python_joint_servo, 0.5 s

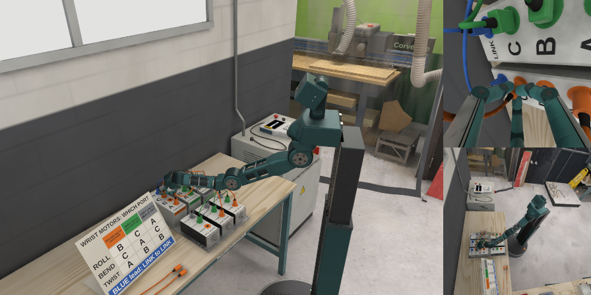R joints -2 54 37 -58 -56 -85, 777 -76 143, 50 -15 -85, -33 88 -35, 10, tips 0 -15 153, 5 3 148, -17 10 154. Torso joints 699. Base. Camera 87 1326 1252, 22 -85 -48, -97 -24 -2
arm.servo_j([-0.037, 0.945, 0.651, -1.008, -0.977, -1.482])
arm.gripper.move(0.010)
arm.move_thumb(0.000, -0.015, 0.153)
arm.move_index(0.005, 0.003, 0.148)
arm.move_middle(-0.017, 0.010, 0.154)
torso.move(0.699)
base.move(0.000, 0.000, 0.000)

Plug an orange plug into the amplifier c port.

arm.servo_j([-0.035, 0.964, 0.575, -1.037, -0.950, -1.431])
arm.gripper.move(0.000)
arm.move_thumb(0.000, 0.004, 0.143)
arm.move_index(-0.007, -0.004, 0.140)
arm.move_middle(0.008, -0.005, 0.139)
